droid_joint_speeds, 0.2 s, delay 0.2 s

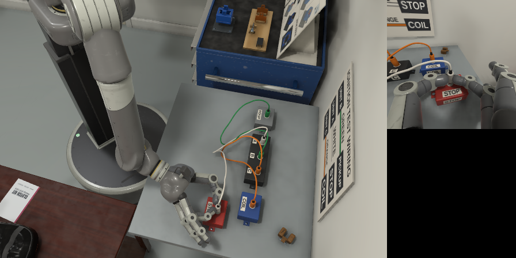R joints 9 69 -5 98 -19 -72 122, 787 -3 61, 85 39 -36, 41 -91 0, 7, tips 0 -18 159, 30 93 177, 0 12 161, -30 94 177. Torso joints 906. Base. Camera 1028 -248 976, -45 32 -83, 61 79 -2

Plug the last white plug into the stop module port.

[0.00, 0.01, 0.00, -0.01, 0.00, 0.00, 0.00, 1.00, 0.000, 0.030, -0.025, 0.000, 0.007, -0.003, 0.000, -0.050, -0.040, 0.000, 0.004, -0.005, -0.001, 0.000, 0.000, 0.00]
